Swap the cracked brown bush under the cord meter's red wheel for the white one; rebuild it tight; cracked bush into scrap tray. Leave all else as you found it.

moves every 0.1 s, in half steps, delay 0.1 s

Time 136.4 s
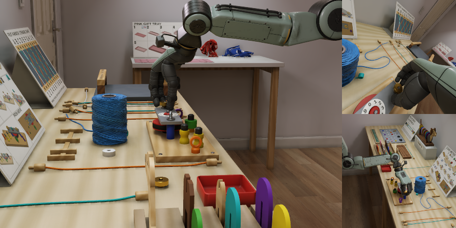C512 R493560558499600500452500588036t519529649i530584650m508584650r487548580e598503541

R500500500501578498500
R500500500499580498500
R498500499499578498500
R498500501499576496500
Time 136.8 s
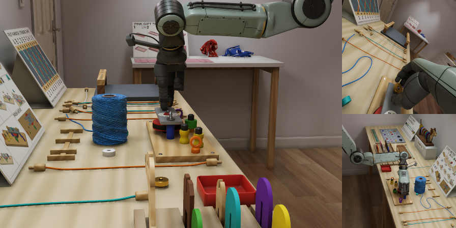C512 R494560558499600500517500599036t519529649i530584650m508584650r487548580e581495538

R500500500499572496500
R501500498499566496500
R503500495497556497500
R501500498498542499500m499495498
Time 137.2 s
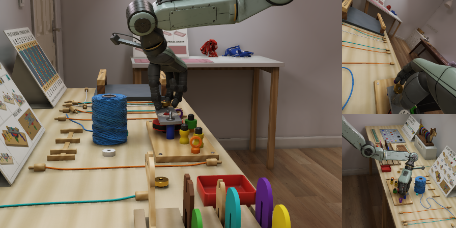C512 R493560558500600501565499576038t519529649i530584650m509588651r487548580e562482538

R499500498498526499500m499493498
R499498498498512499500m500494498
Rm500494498
Rm500494498
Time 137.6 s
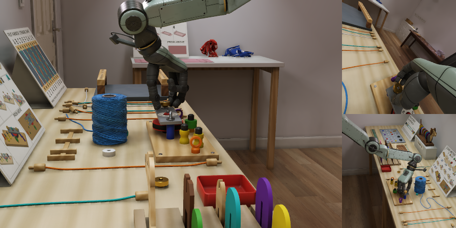C512 R494560558501600500577499564037t519529649i530584650m508585650r487548580e554475539

hold
R498500499t500503500i500497500m501500500
Rt500507500i500494500m501504501
Rt500510500i500491500
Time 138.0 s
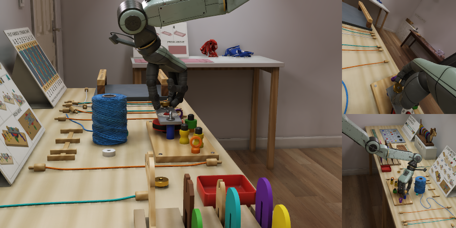C512 R493560558501600500577499564033t520530649i530582650m508581649r487548580e554474539

Rt500505500i500495500
Rt500499500i500495500
Rt501508498i500497499m499497500r500500499
Rt502518495i499492498m499492498r500500497
Rt502521494i499492497m499491498r500500496
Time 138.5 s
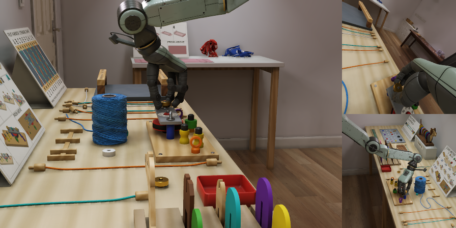C512 R494560558501600500577500564026t520535649i531576650m508583649r487548579e553474539

Rt502519494m500494498
Rt502520494i498490497m500497499r500500497
Rt502522493i498488496m500496498r500500497
Rt502523492m500495498r500500497
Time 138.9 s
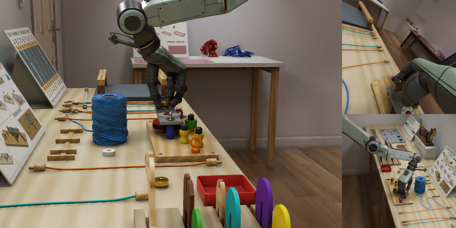C512 R493560557501600500577500564021t520537648i531577650m508578648r487548575e553474539

Rt502525492i498486496m500493498r500501497
R502500501500494500500r500501497
R502498501500482500500r500501497
R502498501500468500500
